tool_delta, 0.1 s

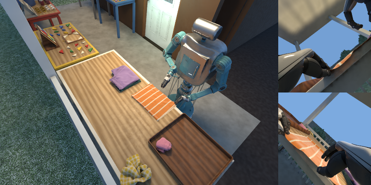R 302 1123 1017, -36 82 -44, -52 -57 -64, 30, tips 15 25 124, 21 69 125, 4 69 125. L 410 1161 835, -81 40 -43, 35 92 20, 0, tips 15 -37 126, 21 -50 126, 4 -49 126. Base. Camera 1970, 3 77 64, 100 -4 0

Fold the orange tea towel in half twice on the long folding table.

R500500500500500500501t500500500 L499499499499500500500t502474490i498514494m501509495 B500500500
